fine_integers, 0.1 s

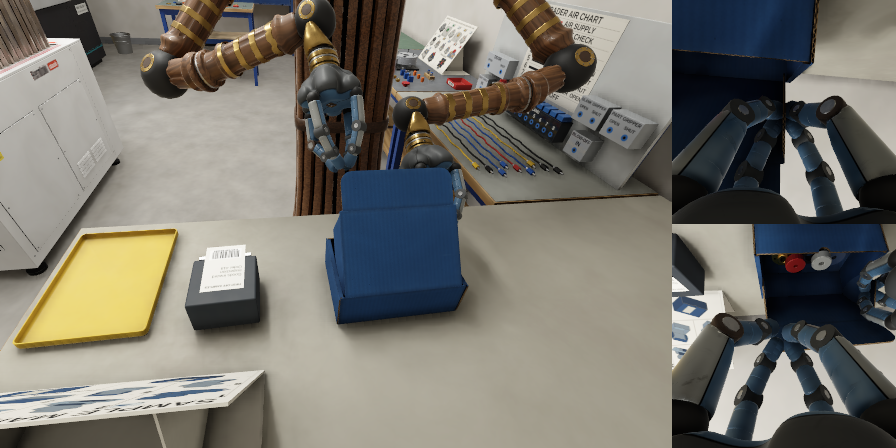R 595 -94 244, 69 16 -71, 41 72 56, 14, tips 0 -22 179, 11 -1 180, 0 12 180, -13 0 180. L 671 110 136, 88 9 -46, -42 61 -67, 3, tips 0 12 177, 11 0 178, 1 -11 179, -11 1 178. Base. Camera 1144 -183 549, -76 12 -64, 11 99 6
59521,-9431,24357,8239,22833,5457,1400,0,-2162,17919,1125,-64,18008,-14,1199,18030,-1255,-47,17991,67104,10997,13558,-9678,18491,-4712,283,0,1165,17727,1079,-48,17796,62,-1079,17882,-1100,65,17766,0,0,0

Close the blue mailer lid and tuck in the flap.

60381,-7319,26422,8809,24631,5241,0,0,-1810,17764,365,0,17640,-7,327,17663,-403,0,17634,67148,11043,13514,-9677,18458,-4738,0,100,-817,16383,-2020,252,15497,-135,2117,15494,1801,-535,15666,8,-3,-6
